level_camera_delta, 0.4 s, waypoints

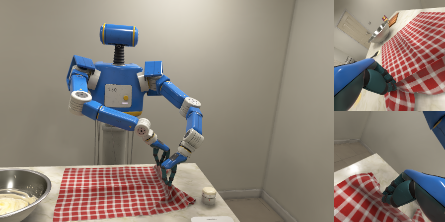R 15 594 1328, 0 100 0, 97 0 22, 0, tips 16 37 125, 22 48 125, 6 50 125. L 53 595 1131, 1 100 -5, 87 2 50, 0, tips 16 -39 125, 21 -50 126, 4 -46 125. Base. Camera 672, 2 23 97, 100 -8 0

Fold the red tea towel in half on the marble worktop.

R469530493500500500500t504537481i496477487m499488493 L470530492t505462480i497524487m501511493 B500500500
